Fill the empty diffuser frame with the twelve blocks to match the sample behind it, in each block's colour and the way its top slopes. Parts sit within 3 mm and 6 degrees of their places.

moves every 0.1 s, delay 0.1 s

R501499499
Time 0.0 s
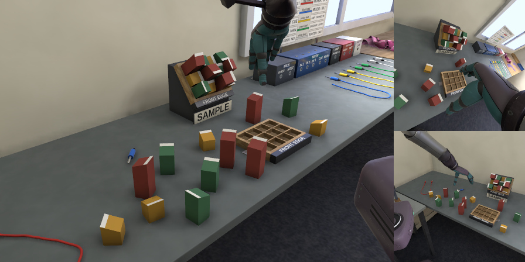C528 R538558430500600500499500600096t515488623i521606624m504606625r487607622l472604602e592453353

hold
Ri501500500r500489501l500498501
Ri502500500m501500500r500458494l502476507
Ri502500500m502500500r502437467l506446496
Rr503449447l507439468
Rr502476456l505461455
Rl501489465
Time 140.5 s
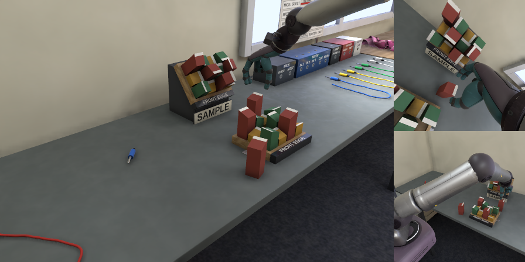C528 R552592505500600500430500572059t515510624i524584625m507584625r490540566l478539559e623500425

R500508501
hold
hold
hold
hold
R500507499
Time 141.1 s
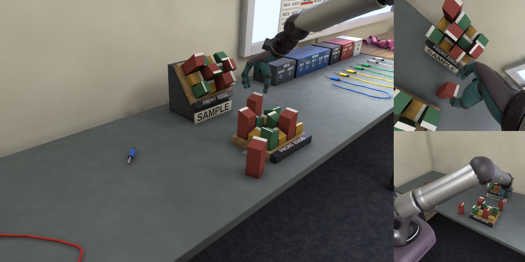C528 R552594505500600500430500572059t515510624i524584625m507584625r490540566l478539559e622502425

R500515499
R500523499
R500525499
R500520498
R500514498500499501500
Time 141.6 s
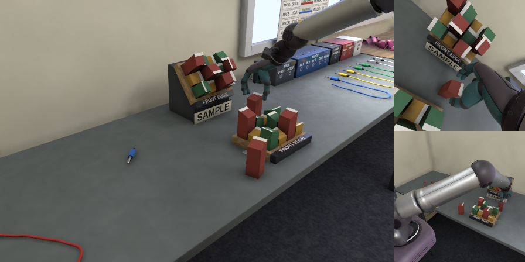C528 R552602505500600500430500572059t515510624i524584625m507584625r490540566l478539559e621506427

hold
hold
R500500499500500500500
hold
hold
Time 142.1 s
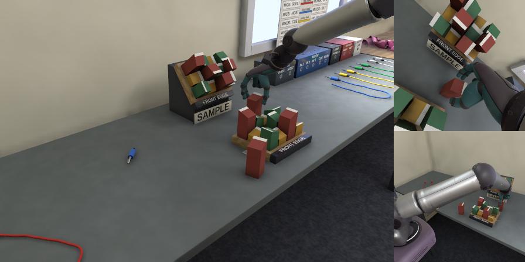C528 R552604505500600500430500571059t515510624i524584625m507584625r490540566l478539559e622508428

Rt500506500i500494500m500494500
R501499499t500512500i500488500m500488500
Rt500512500i500488500m500488500
Rt500506500i500493500m500496500
Rt500504499m500498499
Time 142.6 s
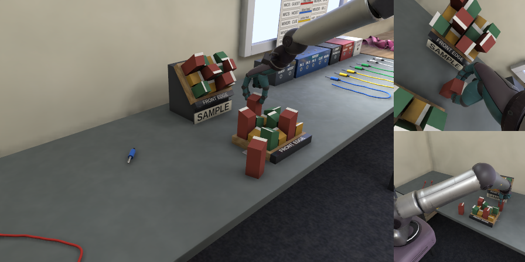C528 R552604505500600500430500571037t515521625i524572626m507573625r490540566l478539559e622508428

Rt501510498i499496499m500495498r500500497l501500498
Rt501516496i499492498m499492497
Rr500500497l501500497
R500498499500501500500t501515496i499491498m500492498r500500497
R500493499500504500500t501515497r500500497l501500498
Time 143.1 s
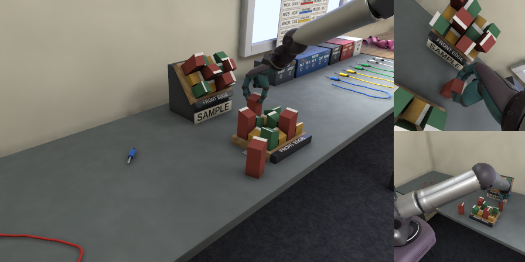C528 R552604505500600500430500571033t515523624i524571625m506571624r490540562l479539556e622508428

R499487498500507500500r500500497l500500498
R500480496500512499500r500500497l500500498
R499474495500516499500
R500469492499520499500r500501497l500501498
R500466489498522499500e466459476
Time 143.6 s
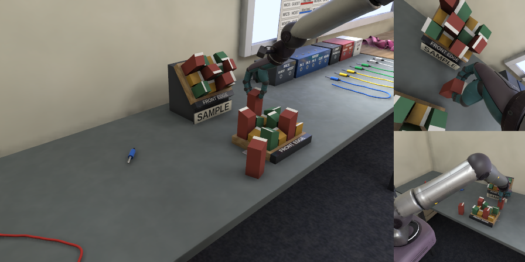C528 R551597504500600499443501582033t515523624i524571625m507571625r490540558l479540553e614497423

R501465486497523498500
R502466484497523498500r499501499l500501499
R502468480497524498500
R502470478497524499500
R502472475497524499500r500502499l500501499
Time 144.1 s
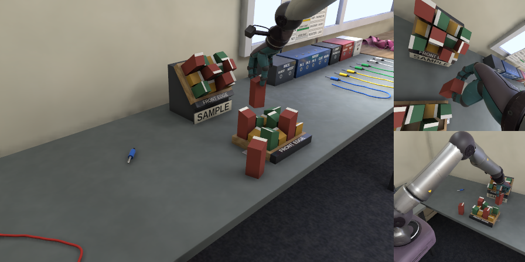C528 R552583497501600495474505596033t515523624i524571625m507571625r490541557l478541552e600481410

R503474474498524499500
R503476471499524499500
R503477470501524499500
R502478469503523500500
R502480468504523500500
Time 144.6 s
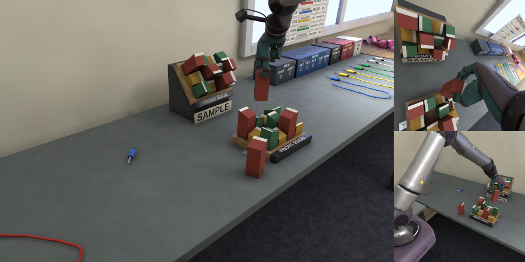C528 R553574485499600494508506600033t515523624i524571625m507571625r490543556l478542551e589471395

R503482468506523500500
R503483467507523500500
R503486467509522500500e479491462
R503489466509522500500
R503495466509522500500
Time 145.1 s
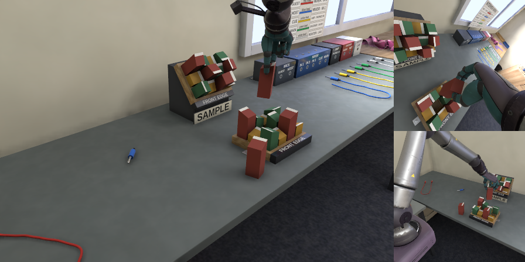C528 R554567472498600505539496592033t515523624i524571625m507571625r490543556l478542551e580466379

R502501467508523500500
R502512471507523500500
R502521477507522501500
R502525486505520502500
R502525492503517502500
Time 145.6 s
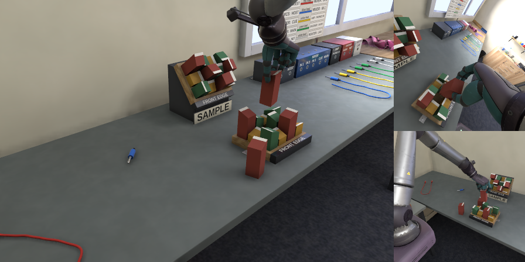C528 R554572462500599516566488574033t515523624i524571625m507571625r490543556l478542551e569469370

R502522497501512501500
R502520499
R502514499
R502509500
hold
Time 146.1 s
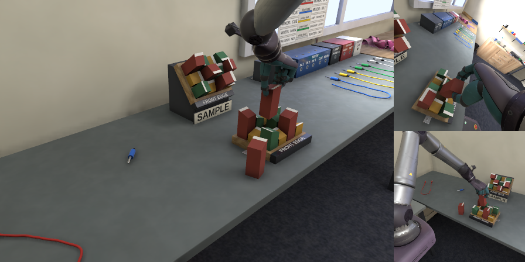C528 R554580461501599517574487567033t515523624i524571625m507571625r490543556l478542551e564474372

R501501500
hold
hold
R502511500500501501500
R502522501
R502534502
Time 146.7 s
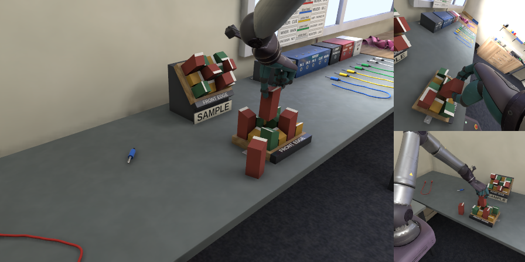C528 R555585461501599517574488566033t515523624i524571625m507571625r490543556l478542551e563476373

R501538503
R501533502
R501525501
R502516500
R502510500
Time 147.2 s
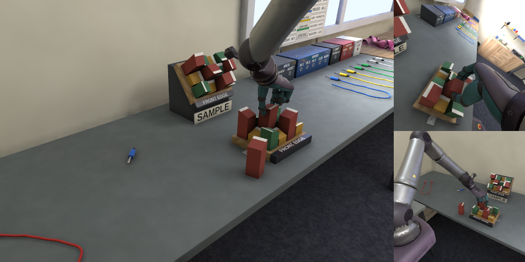C528 R554596462501599517574488566033t515523624i524571625m507571625r490543556l478542551e557485376

R503505498
R503502496
R500501496497500498500
R496500500493500497500
R497502507487500499500
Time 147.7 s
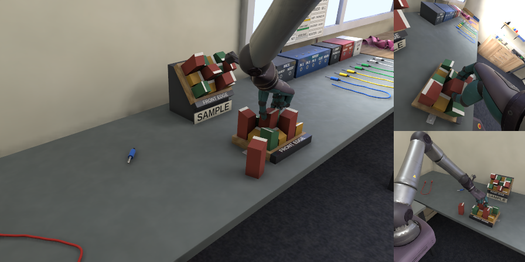C528 R554598461503599514574489566033t515523624i524571625m507571625r490543556l478542551e557486377

R501503513484500503500
R504504513487500504500
R504503510
R502505505498500502500e505503511
R501507502e501505507
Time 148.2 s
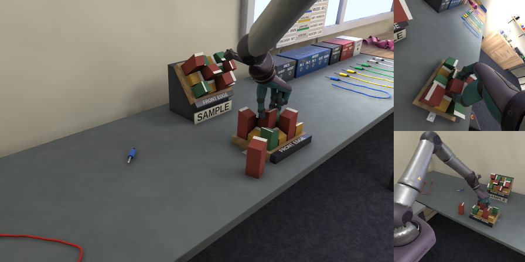C528 R554599465500600499574500567033t515523624i524571625m507571625r490543556l478542551e563486387

R502506501e499504504
Re499503502
hold
R501500499
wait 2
Rt501508498i500496499m499496499
R501501500t500499500i500499500m500499500
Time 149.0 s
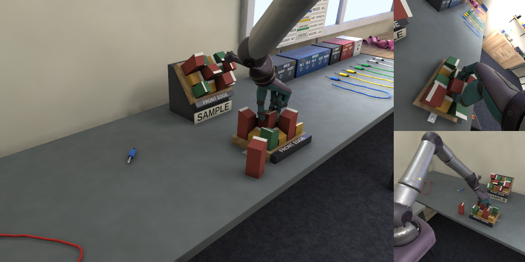C528 R555601465500600500574500567034t515522624i524571625m506571625r490543556l478542551e563486388

R501500500t500498500i500502500m500502500
R501498500t500496500i500504500m500505500
R501490499t500490500i500511500m500511500r500499502l500499501
R501481498501499500500t500489500i500512500m500511500r500497503l501498505
R498472490502497501500t500492500i500508500m500507500r500499505l500499503
R495469480503495502500t500497500r500499503l501498506
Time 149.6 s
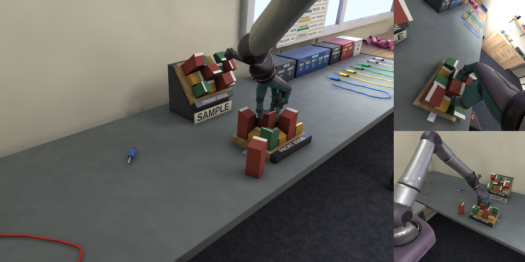C528 R554596464499600501573500568058t515511624i524583625m507583625r490541559l478540554e564483385

R490473465505492505500r500500502
R486482453506491506500r500501504
R483491444505490506500r500501504l500500502e501476456
R482496442503490503500e500482460
R481499442499490499500r500499501
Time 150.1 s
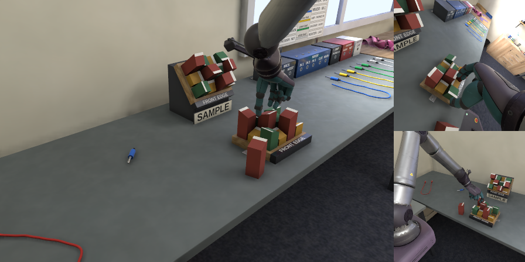C528 R548589446492599507564500576059t515510624i524584625m507583625r490542564l478539559e565472369

R480500444496490495500r500499501
R482503451495492493500
R485506459495493494500r500499501
R491509472496494495500
R495511483
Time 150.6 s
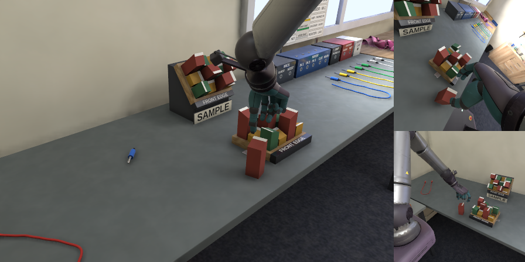C528 R541591427499600501555500583059t515510624i524584625m507583625r490540566l478539559e564470360

R498510492499497499500
R500507497
hold
hold
hold
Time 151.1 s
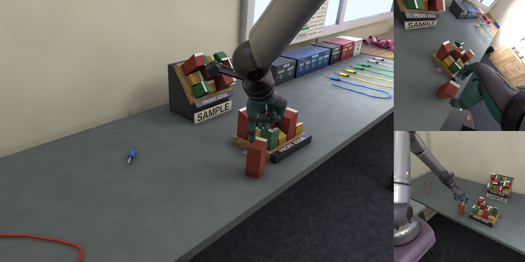C528 R541594425500600500553500585059t515510624i524584625m507583625r490540566l478539559e563471359

hold
hold
hold
R502500500
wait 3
R502507500500498500500
R502515500500496500500
R502523500500495500500
R501525500
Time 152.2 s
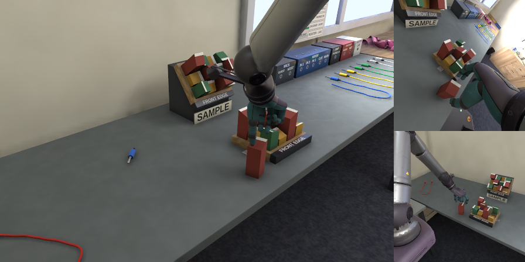C528 R541598425500600500550500587059t515510624i524584625m507583625r490540566l478539559e560474359

R501521500
R501515500
hold
hold
hold
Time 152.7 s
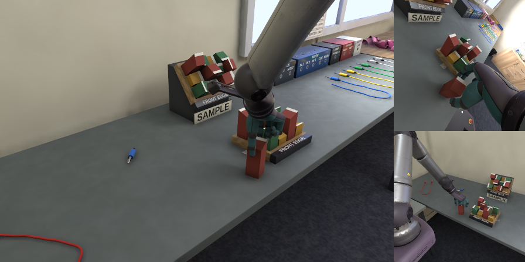C528 R541604425500600500549500587059t515510624i524584625m507583625r490540566l478539559e556478360

hold
Rt500512500i500488500m500489500
hold
Rt500512500i500488500m500489500
Rt501501500i500499500m499500500
Rt501506499i499497500m500498500r500500499l501500499
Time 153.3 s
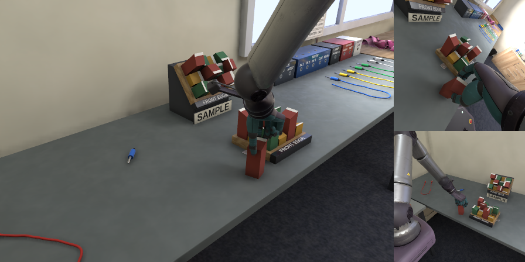C528 R541604425500600500549500587037t515520624i524573625m506573625r490540566l478539559e556478360

Rt501512498i499494499m500495499r500500497l501500497
Rt501515496i499492498m500493498
Rt501514497r500500497
R502495500t501516496i499490498m500492498r500500497l501501498
R502487500500499500500l501501498
R502480500500495500500r500500497l500501498
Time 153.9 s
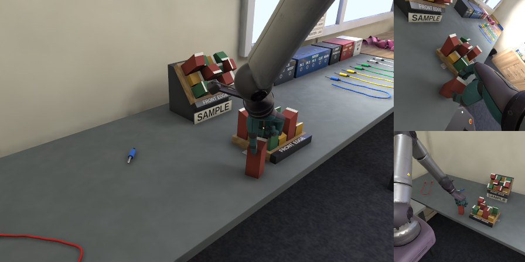C528 R541604425500600500549500587033t515523624i524571625m507571625r490540561l479540555e557477359

R502477501500488500500r500500497l500500498
R503476502500482501500e521478496
R504475504500478501500m499492498r500501498l500501498
R506474506500477502500
R507474508500476502500
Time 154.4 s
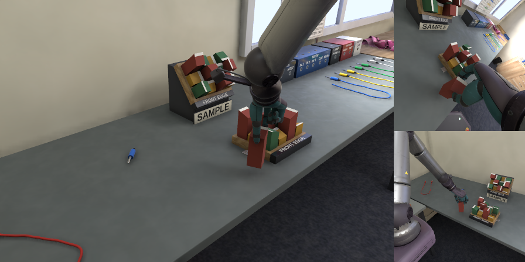C528 R541594426499600500530500595033t515523624i524571625m506571625r490540558l479541552e566468358

R508475510500475502500t502516496r499501499l500501499
R509477512500475503500
R511478514500475503500
R512480515500475504500r500501499
R513481516500475504500
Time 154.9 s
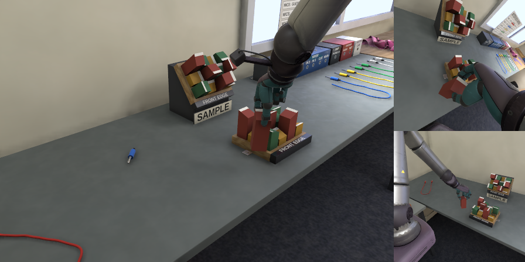C528 R544584430496600499495500600033t515523624i524571625m506571625r490541557l478542551e575461357

R514483517500475504500
R514484518500476503500
R514484519499476503500
R514485520499476503500
R514486521499475503500
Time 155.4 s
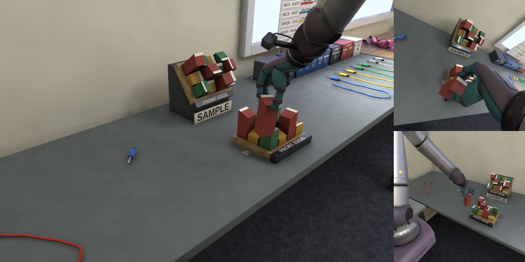C528 R549577439492600496457500590033t515523624i524571625m506571625r490542556l478542551e582458363

R514487521499475502500
R515488521499475502500
R516488521499475501500
R516489521499475502500
R516490521499475502500
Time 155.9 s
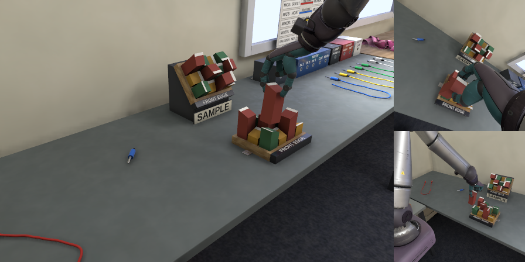C528 R554573446492599492430500571033t515523624i524571625m506571625r490542556l478542551e586459373

R515491521500475502500
R515491521501475502500
R515491521502475502500
R515491521502476503500
R515491521503476504500
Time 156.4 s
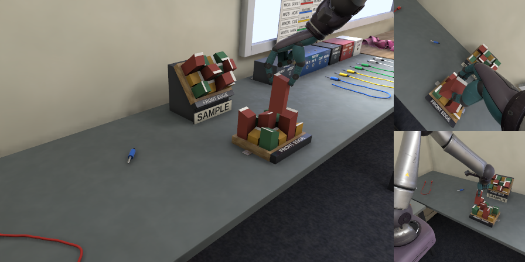C528 R560569455493599490409498542033t515523624i524571625m506571625r490542556l478542551e587464385

R515491520504476504500
R515492520504475504500
R515492520505476504500
R515494520505476504500
R515495520506476505500
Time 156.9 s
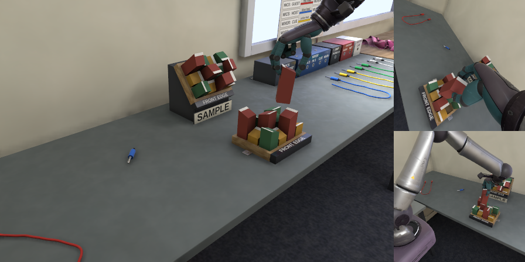C528 R566566464491599493401491508033t515523624i524571625m506571625r490542556l478542551e591471397

R515497521506476505500
R515500521506476505500
R515503521506477505500
R514507519507477504500
R513511518507477504500
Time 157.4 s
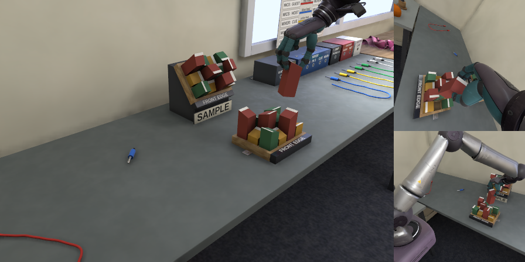C528 R572566473485599498405485473033t515523624i524571625m506571625r490542556l478542551e596481409

R511516514507476504500
R509520511506476503500
R507522507505477503500
R504520504504480502500
R502519502503485501500
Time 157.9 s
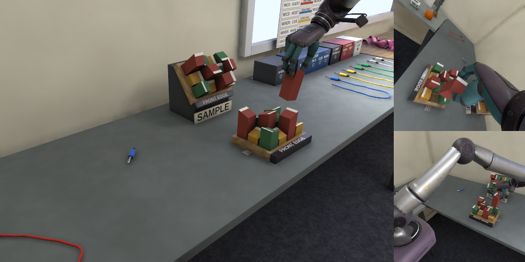C528 R575573479481598501420485441033t515523624i524571625m506571625r490542556l478542551e599493418

R501518500502491500500
R500515499
R500511499
R500505499
hold
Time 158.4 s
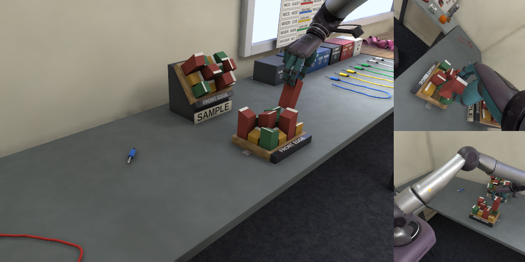C528 R575580480481598501427486433033t515523624i524571625m506571625r490542556l478542551e598498420

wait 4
R500499498
hold
R499499498
hold
hold
